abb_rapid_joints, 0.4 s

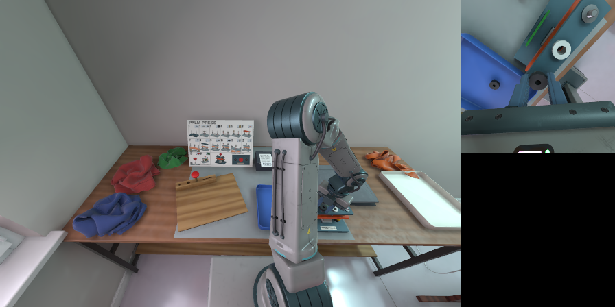R joints -12 34 -65 129 46 45 145, 344 -247 939, 0 0 -100, -76 -65 0, 27. Torso joints 535. Base. Head 0 42. Camera 7 150 1553, 74 0 -67, 0 -100 0
MoveAbsJ [-12.3,34.2,-64.7,128.8,46.0,45.1,145.2], vmax, fine, tool0;
g_MoveTo 27.3;
Set_torso [535.0];
Set_base [0.0,0.0,0.0];
Set_head [0.1,42.0];

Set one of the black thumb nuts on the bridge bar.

MoveAbsJ [-15.2,38.3,-69.5,128.8,50.7,48.5,164.3], vmax, fine, tool0;
g_MoveTo 0.0;
Set_base [0.0,-0.1,0.0];
